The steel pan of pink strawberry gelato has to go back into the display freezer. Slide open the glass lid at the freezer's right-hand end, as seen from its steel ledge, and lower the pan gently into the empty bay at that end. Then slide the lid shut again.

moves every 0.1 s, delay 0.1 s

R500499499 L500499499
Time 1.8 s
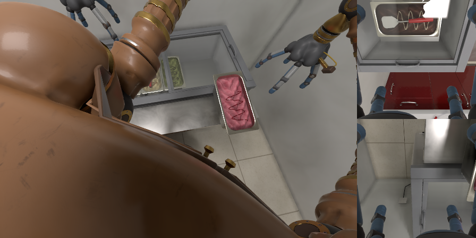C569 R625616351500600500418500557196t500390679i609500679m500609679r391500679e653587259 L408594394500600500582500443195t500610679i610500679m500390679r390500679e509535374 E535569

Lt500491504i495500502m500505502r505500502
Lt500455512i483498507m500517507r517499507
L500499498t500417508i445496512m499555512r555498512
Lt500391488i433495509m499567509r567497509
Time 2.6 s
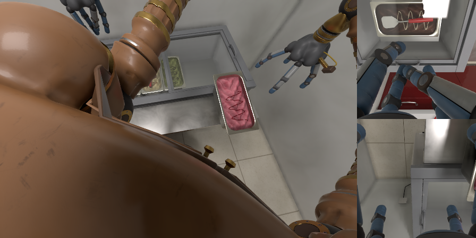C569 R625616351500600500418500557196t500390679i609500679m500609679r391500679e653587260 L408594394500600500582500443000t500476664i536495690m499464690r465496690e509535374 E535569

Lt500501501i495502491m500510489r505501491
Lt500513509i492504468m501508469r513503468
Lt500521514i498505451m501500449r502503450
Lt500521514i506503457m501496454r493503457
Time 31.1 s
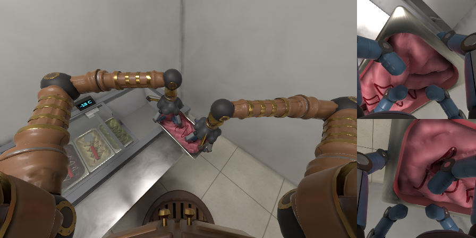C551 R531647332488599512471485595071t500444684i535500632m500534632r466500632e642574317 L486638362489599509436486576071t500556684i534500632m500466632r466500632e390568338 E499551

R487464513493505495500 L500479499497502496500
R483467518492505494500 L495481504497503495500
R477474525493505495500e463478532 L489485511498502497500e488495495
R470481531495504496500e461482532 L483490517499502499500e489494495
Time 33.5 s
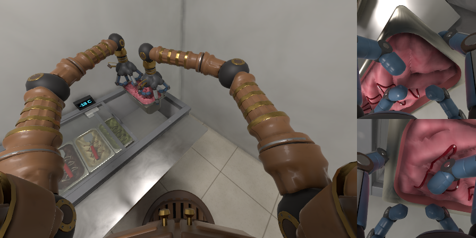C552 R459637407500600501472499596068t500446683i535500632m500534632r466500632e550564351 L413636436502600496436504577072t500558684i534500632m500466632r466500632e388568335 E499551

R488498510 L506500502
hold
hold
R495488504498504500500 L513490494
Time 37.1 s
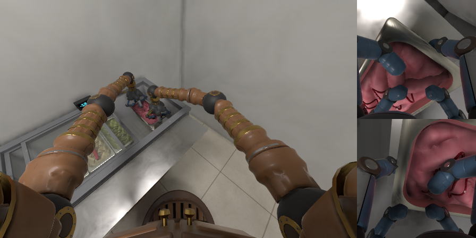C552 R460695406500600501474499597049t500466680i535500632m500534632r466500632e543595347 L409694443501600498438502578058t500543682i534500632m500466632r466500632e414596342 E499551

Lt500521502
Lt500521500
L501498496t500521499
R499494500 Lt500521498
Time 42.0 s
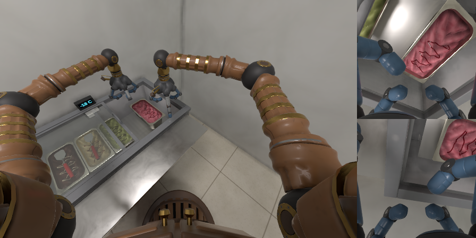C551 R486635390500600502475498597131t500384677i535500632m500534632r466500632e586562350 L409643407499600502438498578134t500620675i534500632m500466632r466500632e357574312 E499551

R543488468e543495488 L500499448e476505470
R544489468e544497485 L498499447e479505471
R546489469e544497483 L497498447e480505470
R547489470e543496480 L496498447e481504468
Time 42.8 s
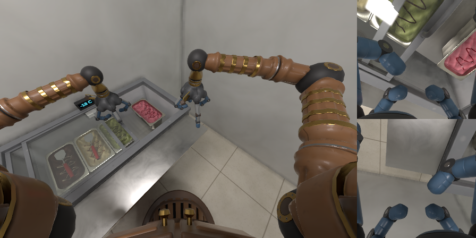C551 R523625366500600501475499597131t500384677i535500632m500534632r466500632e625557334 L406643362499600501438498578134t500620675i534500632m500466632r466500632e337576281 E499551

R512498493 L500525478
L501528489
L501526495
L501521498
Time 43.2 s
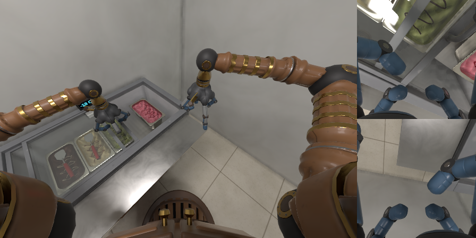C551 R528624363500600500475500597131t500384677i535500632m500534632r466500632e627557332 L406654354500600500438500578134t500620675i534500632m500466632r466500632e336584276 E499551

L502511499
hold
hold
hold
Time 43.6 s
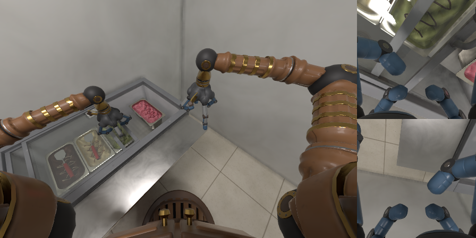C551 R527624363500600500475500597131t500384677i535500632m500534632r466500632e627557332 L406658354500600500438500578134t500620675i534500632m500466632r466500632e337585276 E499551

hold
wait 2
R501500499 L502499499
hold
hold
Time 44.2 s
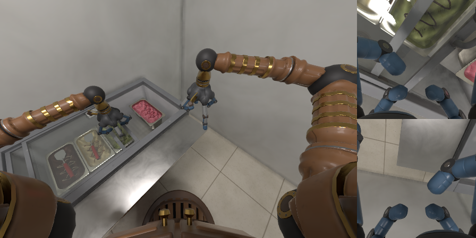C551 R527624363500600500475500597131t500384677i535500632m500534632r466500632e627557332 L406658354500600500438500578134t500620675i534500632m500466632r466500632e337585276 E499551

hold
L507499505
L514499512
L519499516
L522498519t500502499
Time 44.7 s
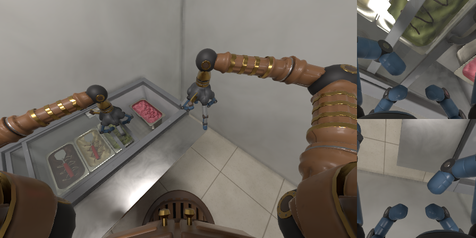C551 R528624364500600500475500597131t500384677i535500632m500534632r466500632e627557332 L411658358500600500437500578134t500619676i534500632m500466632r466500632e340586283 E499551

L526498523t500505498
L530499528t500506498
L536500534t500506497e527499545
L539501539t500506496e532498548
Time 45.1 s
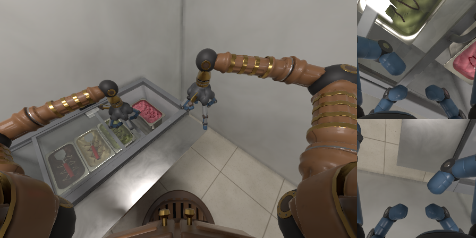C551 R528624363500600500475500597131t500384677i535500632m500534632r466500632e627557332 L421659368500600499437501578137t500623675i534500632m500466632r466500632e348586299 E499551

L537500539t500503497
L535499536t500503497
L535497535t500500498
L537496536t500499500
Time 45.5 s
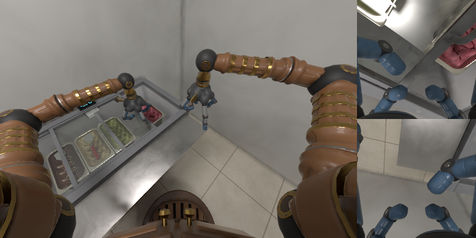C551 R527625363500600500475500597131t500384677i535500632m500534632r466500632e627557332 L439659387500600499437501578139t500624673i534500632m500466632r466500632e363587316 E499551

L538497535t500498501e540496536
L539500533t500493505e540495533
L538500534t500491506
L536500535t500491506
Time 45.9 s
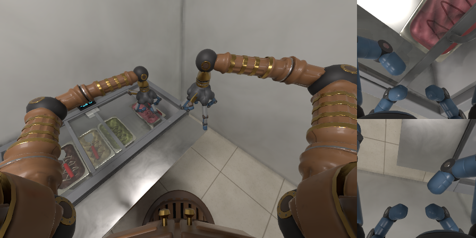C551 R527624363500600500475500597131t500384677i535500632m500534632r466500632e627557332 L453659401500600498437501578135t500621675i534500632m500466632r466500632e380585331 E499551

L534498534t500493504
L533497531t500501500
L530497527t500509495
L525498523t500513493e537496516
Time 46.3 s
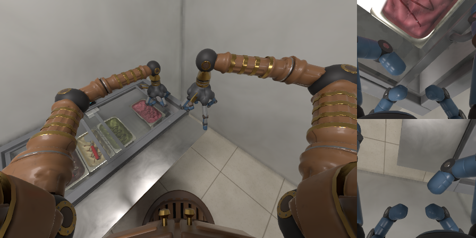C551 R527624363500600500475500597131t500384677i535500632m500534632r466500632e627557332 L469659417500600498437501578132t500618677i534500632m500466632r466500632e399584341 E499551

L518498518t500508495e529493512
L512498514t500505496e522496508
L507499509t500503497
L505499506t500500498
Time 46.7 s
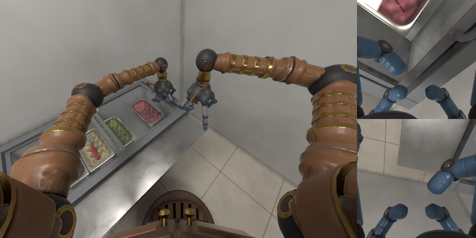C551 R527624363500600500475500597131t500384677i535500632m500534632r466500632e626557332 L475658424500600499437501578139t500624673i534500632m500466632r466500632e408582344 E499551

L503499504t500499500
L503499503t500497502
L503499503t500492506
L503499503t500491506
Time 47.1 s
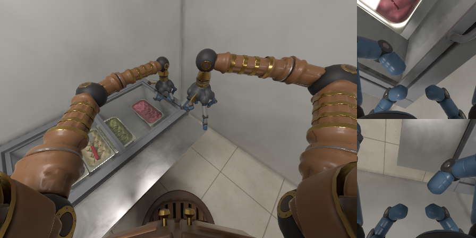C551 R527624363500600500475500597131t500384677i535500632m500534632r466500632e627557332 L476658426500600500437500578136t500622674i534500632m500466632r466500632e410582345 E499551

L502500501t500491506
Lt500497502
Lt500504498
Lt500505496
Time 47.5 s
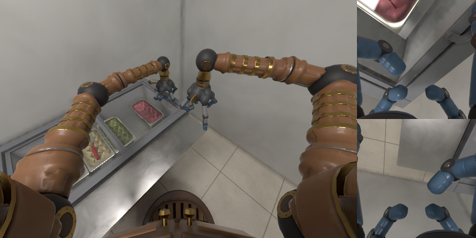C551 R527624363500600500475500597131t500384677i535500632m500534632r466500632e627557332 L477659427499600500437500577132t500617678i534500632m500466632r466500632e411582345 E499551

L500499498t500503497
L495494494t500503497
L490488491t500508494
L489479491t500507496
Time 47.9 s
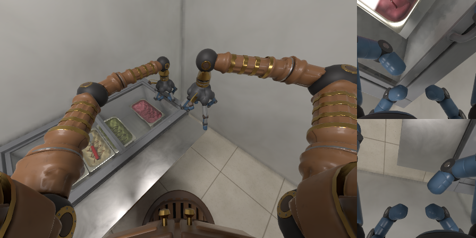C551 R527624363500600500475500597131t500384677i535500632m500534632r466500632e626557331 L475656425500600500437500578136t500621674i534500632m500466632r466500632e407581344 E499551

L492472491t500501500
L494465488t500496503e491483499
L494462483t500495504e487481497
L492463476e483484495
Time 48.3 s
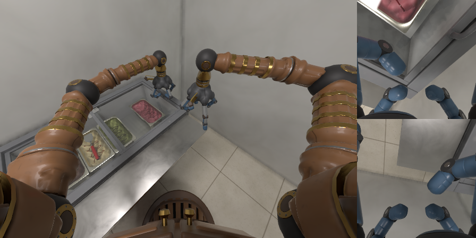C551 R527624363500600500475500597131t500384677i535500632m500534632r466500632e626557332 L472644421500600501438499578137t500622674i534500632m500466632r466500632e400574343 E499551

L492467471e481489493
L491471469e479490491
L490477469e482493492
L491483475e487495494
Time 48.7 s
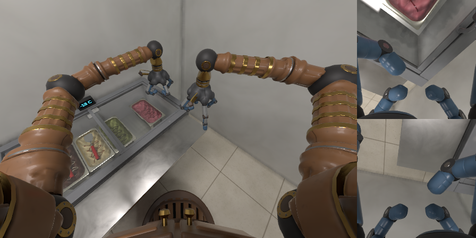C551 R527624363500600500475500597131t500384677i535500632m500534632r466500632e627557332 L469631409500600501438499578135t500620676i534500632m500466632r466500632e390569338 E499551

L494489482
L497495490
hold
hold
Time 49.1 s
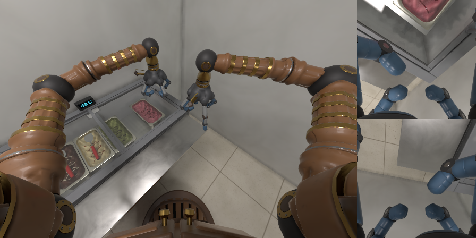C551 R527625363500600500475500597131t500384677i535500632m500534632r466500632e627557332 L467627403500600500438500578135t500620676i534500632m500466632r466500632e386569337 E499551

hold
hold
L499499498
hold
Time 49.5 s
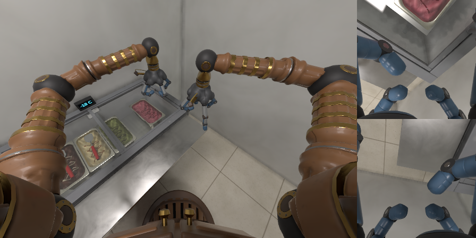C551 R527625363500600500475500597131t500384677i535500632m500534632r466500632e627557332 L467627402500600500438500578135t500620676i534500632m500466632r466500632e386569337 E499551

hold
hold
hold
hold
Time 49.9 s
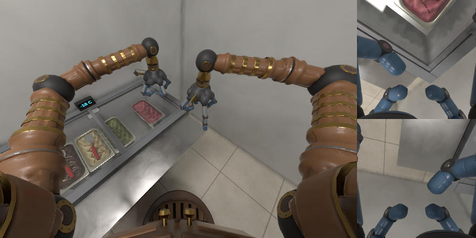C551 R527625363500600500475500597131t500384677i535500632m500534632r466500632e627557332 L467627402500600500438500578135t500620676i534500632m500466632r466500632e386569337 E499551

hold
hold
hold
hold
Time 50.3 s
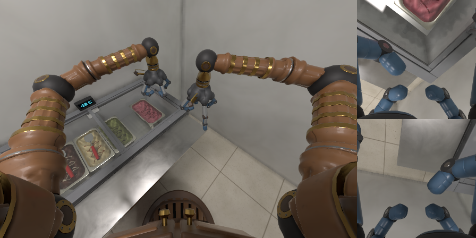C551 R527625363500600500475500597131t500384677i535500632m500534632r466500632e627557332 L467627402500600500438500578135t500620676i534500632m500466632r466500632e386569337 E499551

done
